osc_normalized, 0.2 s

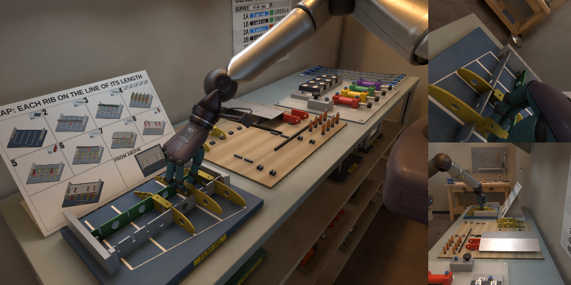R 508 266 70, 15 5 -99, -4 100 5, 12, tips 15 33 124, 24 60 125, 6 60 124, -10 43 56, -22 41 51. Base. Camera 76 590 444, 63 -62 -46, -72 -69 -7

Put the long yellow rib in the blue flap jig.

[0.000, 0.001, -0.003, 0.000, 0.000, 0.000, 1.00, 0.000, 0.000, 0.000, 0.000, 0.000, 0.000, 0.000, 0.000, 0.000, 0.000, 0.000, 0.000, 0.000, 0.000, 0.000, 0.000, 0.000, 0.000]
